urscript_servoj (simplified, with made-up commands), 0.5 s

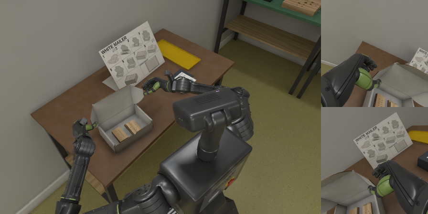R joints 47 54 -46 118 35 -53 115, 559 -159 1050, 42 76 -50, 84 -53 -10, 35, tips 15 23 124, 21 73 125, 4 72 126, -12 71 122, -27 74 110. L joints 47 57 -47 117 37 -51 115, 561 171 1051, 41 -76 -50, -85 -52 10, 39, tips 14 -21 125, 21 -75 125, 4 -74 126, -13 -74 122, -27 -76 109. Torso joints 437. Base. Camera -193 379 1984, 49 -42 -76, -65 -76 0
right: servoj([0.8131, 0.9471, -0.8049, 2.0585, 0.6091, -0.9329, 2.0155])
right: rq_move(163)
right: set_thumb([0.015, 0.023, 0.124])
right: set_index([0.021, 0.073, 0.125])
right: set_middle([0.004, 0.072, 0.126])
right: set_ring([-0.012, 0.071, 0.122])
right: set_little([-0.027, 0.074, 0.110])
left: servoj([0.8281, 0.9861, -0.8178, 2.0432, 0.6503, -0.8919, 2.0019])
left: rq_move(153)
left: set_thumb([0.014, -0.021, 0.125])
left: set_index([0.021, -0.075, 0.125])
left: set_middle([0.004, -0.074, 0.126])
left: set_ring([-0.013, -0.074, 0.122])
left: set_little([-0.027, -0.076, 0.109])
set_torso([0.437])
set_base([0.000, 0.000, 0.0000])

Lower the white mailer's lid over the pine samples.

right: servoj([0.9693, 0.9534, -0.8955, 1.5948, 1.6531, -0.6686, 0.9167])
right: rq_move(152)
right: set_thumb([0.015, 0.020, 0.124])
right: set_index([0.021, 0.074, 0.125])
right: set_middle([0.004, 0.073, 0.126])
right: set_ring([-0.012, 0.074, 0.122])
right: set_little([-0.027, 0.076, 0.110])
left: servoj([0.9336, 0.9465, -0.8299, 1.5703, 1.6714, -0.7094, 0.8670])
left: rq_move(152)
left: set_thumb([0.015, -0.020, 0.125])
left: set_index([0.021, -0.074, 0.125])
left: set_ring([-0.013, -0.075, 0.122])
set_base([0.000, 0.000, -0.0001])
